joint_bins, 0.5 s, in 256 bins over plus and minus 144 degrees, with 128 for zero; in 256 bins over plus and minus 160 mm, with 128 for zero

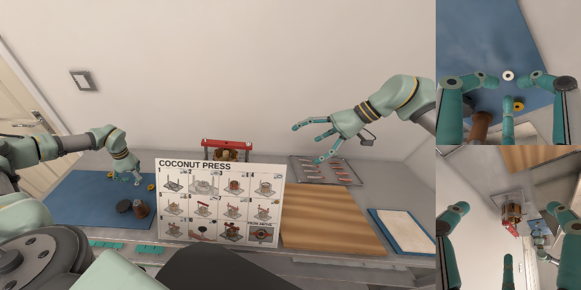R joints 90 23 -75 60 -101 99 37, 630 -63 284, 0 56 -83, -86 42 28, 130, tips 0 -73 147, 63 36 147, -63 36 147. L joints 75 87 -99 94 -115 78 7, 346 578 49, 0 0 -100, 93 37 0, 30, tips 0 23 132, 20 -12 132, -20 -12 132. Torso joints 440. Base. Head 26 40. Camera 103 40 635, 69 33 -65, 44 -90 0

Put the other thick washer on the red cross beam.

128 128 128 128 128 128 128 232 128 128 128 128 128 128 128 128 128 126 127 127 127 129 124 129 54 128 128 128 128 128 128 128 128 128 128 128 128 128 128 128
